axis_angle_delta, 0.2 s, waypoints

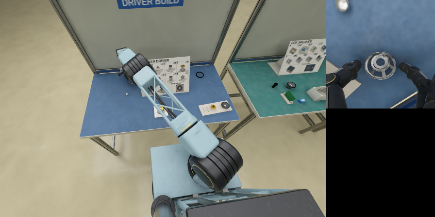R 891 380 32, 0 0 -100, 76 65 0, 85, tips 0 -55 176, 30 125 157, 0 53 178, -30 124 157. Base. Camera 8 195 916, 52 -7 -85, -13 -99 0

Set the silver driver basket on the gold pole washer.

rotation: -0.64 -0.04 -0.77 0.9; gripper: 7.6; thumb: 0.0 0.6 0.0; index: 0.0 -0.1 0.0; middle: 0.0 -0.6 0.0; ring: 0.0 0.0 0.1
base: 0.1 0.0 0.0
